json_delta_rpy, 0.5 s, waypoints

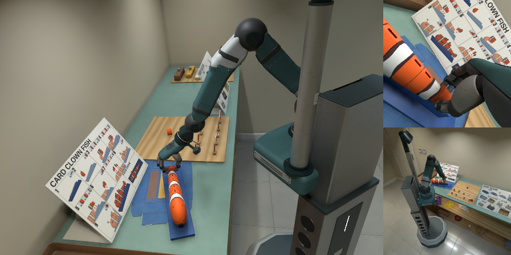R 316 460 917, 11 -4 -99, 37 93 1, 26, tips 15 25 124, 23 67 125, 6 66 125. Base. Camera -523 738 1637, 77 -36 -52, -47 -88 -9

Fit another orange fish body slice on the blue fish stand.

{"arm": {"position": {"x": 0.9, "y": -0.4, "z": -11.2}, "rotation": {"roll": 0.1, "pitch": 0.0, "yaw": 0.1}, "grip": 0.11, "thumb": {"thumb_x": 0.7, "thumb_y": 9.4, "thumb_z": -2.9}, "index": {"index_x": -0.7, "index_y": -5.9, "index_z": -1.5}, "middle": {"middle_x": -0.2, "middle_y": -3.3, "middle_z": -1.1}}, "base": {"forward": 0.1, "left": 0.0, "turn_left": 0.0}}
